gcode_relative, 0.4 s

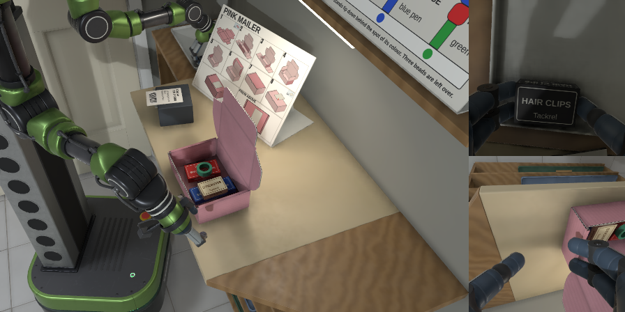R 437 -363 132, 30 43 -85, -55 81 21, 43, tips 0 -31 145, 12 29 146, -12 29 146. L 388 492 26, -6 13 -99, 89 45 0, 54, tips 0 35 145, 12 -36 147, -12 -36 146. Base. Camera 542 -976 961, -2 71 -70, 100 4 1

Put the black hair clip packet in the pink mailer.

T1 G91 G1 X0.0 Y0.0 Z0.0 A0.0 B0.0 C0.0 S43.2
T2 G91 G1 X-41.5 Y-18.7 Z82.6 A-7.0 B3.7 C-7.8 S39.6
